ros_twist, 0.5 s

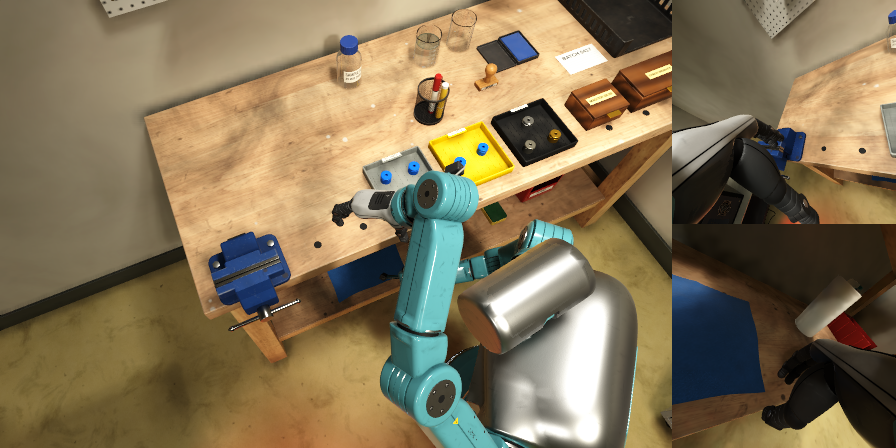R 443 -320 325, 4 2 -100, -1 -100 -2, 45, tips 15 16 124, 21 76 125, 4 77 125. L 509 -49 1146, 0 0 -100, -100 0 0, 96, tips 15 12 123, 21 -106 124, 4 -106 125. Camera 406 324 1919, 19 -41 -89, -93 -37 -3

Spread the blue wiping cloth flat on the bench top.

right_twist: {linear: {x: 0.047, y: -0.040, z: -0.052}, angular: {x: -0.03, y: 0.07, z: -0.02}}
right_gripper: {position: 0.039}
right_thumb: {thumb_x: 0.000, thumb_y: 0.003, thumb_z: 0.000}
right_index: {index_x: 0.001, index_y: -0.004, index_z: 0.000}
right_middle: {middle_x: 0.000, middle_y: -0.005, middle_z: 0.000}
left_twist: {linear: {x: 0.000, y: 0.000, z: 0.000}, angular: {x: 0.00, y: 0.00, z: 0.00}}
left_gripper: {position: 0.096}
left_thumb: {thumb_x: 0.000, thumb_y: 0.000, thumb_z: 0.000}
left_index: {index_x: 0.000, index_y: 0.000, index_z: 0.000}
left_middle: {middle_x: 0.000, middle_y: 0.000, middle_z: 0.000}
